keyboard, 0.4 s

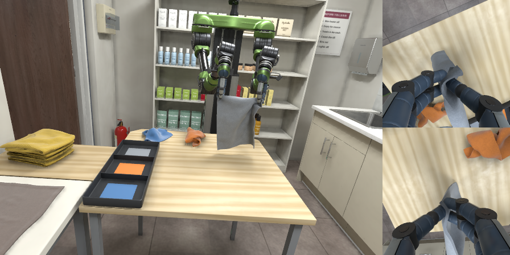R 161 220 1096, -2 99 -14, 13 14 98, 0, tips 0 -6 146, 12 4 146, -12 5 148. L 350 225 1078, -2 99 -13, -47 -13 -88, 0, tips 0 7 145, 12 -7 146, -12 -6 147. Base. Camera 534, 3 34 94, 100 -8 0

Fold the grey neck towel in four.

-
